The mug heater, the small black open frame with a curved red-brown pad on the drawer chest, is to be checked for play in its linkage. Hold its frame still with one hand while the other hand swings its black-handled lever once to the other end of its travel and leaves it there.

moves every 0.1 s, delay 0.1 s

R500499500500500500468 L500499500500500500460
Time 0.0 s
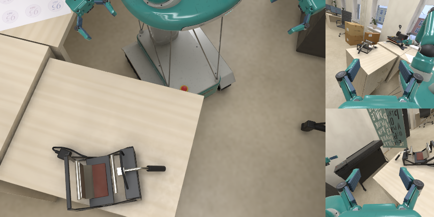C569 R452694392563512423425538445096e437619430 L584684394411507456455478587096e622627467

R500500499501498501500 L497502499500499501460
R501501497503495504500 L494507497500499501460
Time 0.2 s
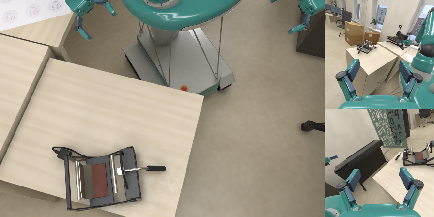C569 R452695391564513424426538444091e437619430 L584685394411506455455477586096e623627466

R502502494505491506500 L490514493501498502500
R503504491506488508500 L487519490501496502460
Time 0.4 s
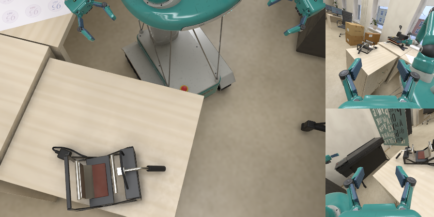C569 R452695391566517427427537442074e438618430 L582687393411506455455477586084e623627465

R503505490507487509500 L485521490501496502468
R503505489508487510500 L484522491502496501500
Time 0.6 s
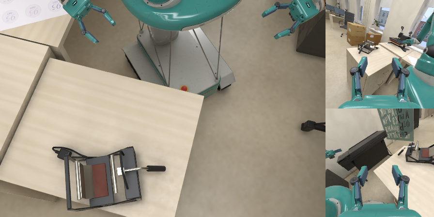C569 R453697388573527437432535436064e442616428 L578693390413504451452475584050e623631460

R503506488509488511500 L485522490501496500500
R503506487510489511500 L485522490501496499500
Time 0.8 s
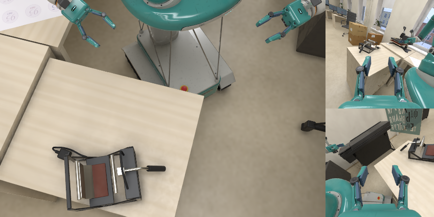C569 R454698386576535445435534432064e443615427 L575697389414505449450474583046e624633458

R503506486510490511500 L485522490501497498500
R503507485509490512500 L484521490501497498500
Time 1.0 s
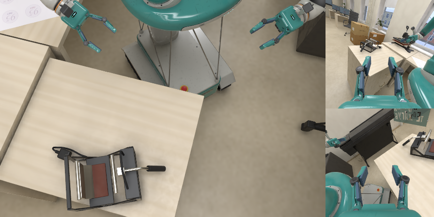C569 R454699383577545454438534429064e446614426 L572702386415506447448474581046e623635454

R503508484509492513500 L484521490501497497500
R503509482510494514500 L485522490501497496500
